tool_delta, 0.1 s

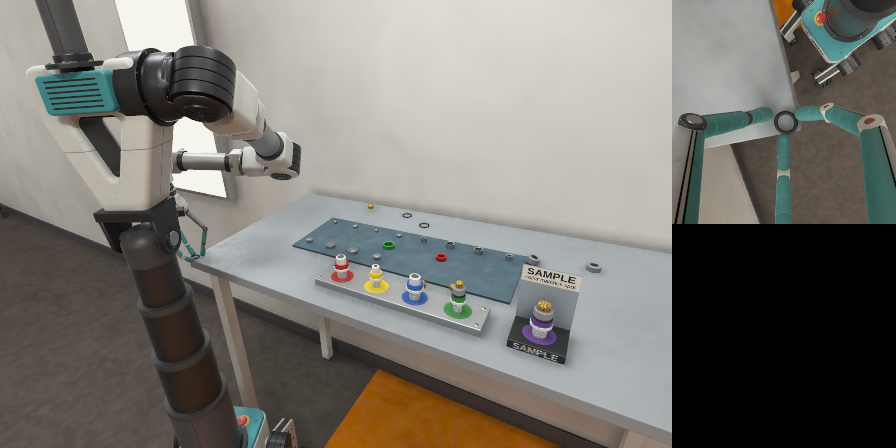R -481 550 1024, 16 99 4, -97 17 -19, 28, tips 0 -20 200, 18 11 199, -18 10 199. Base. Camera 561, -3 42 91, 100 8 0

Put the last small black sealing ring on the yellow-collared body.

R500497498500500500499t500500499i499499500m500500501 B500500500
